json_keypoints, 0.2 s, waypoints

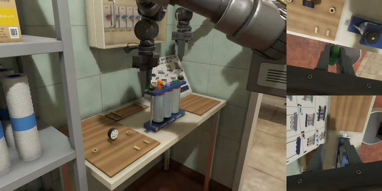R 578 -178 313, 0 0 -100, -96 -29 0, 41. L 475 272 245, 0 0 -100, -2 -100 0, 19. Base. Camera -16 883 481, 60 -73 -34, -77 -64 1
{"right": {"points": [578.4, -178.3, 433.0, 607.7, -169.2, 313.0, 549.0, -186.8, 313.0]}, "left": {"points": [474.8, 271.7, 364.9, 474.6, 252.1, 244.9, 475.5, 291.6, 245.0]}, "base": [0.0, 0.0, 0.000]}

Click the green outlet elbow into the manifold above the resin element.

{"right": {"points": [578.2, -178.1, 433.2, 607.6, -169.1, 313.2, 548.9, -186.6, 313.1]}, "left": {"points": [494.7, 175.4, 391.9, 495.0, 160.5, 271.9, 495.4, 190.0, 271.9]}, "base": [-0.1, 0.0, 0.000]}
